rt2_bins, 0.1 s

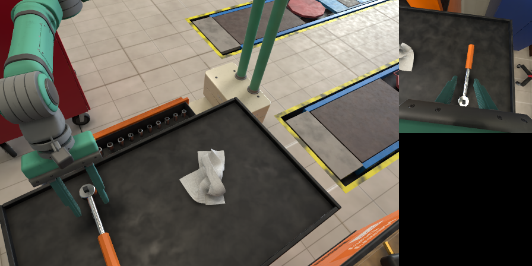R 585 607 1001, -1 34 -94, 100 1 0, 51. Camera 506 898 1583, -33 -48 -81, -87 50 6

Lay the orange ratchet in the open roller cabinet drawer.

0 128 129 124 128 128 128 154
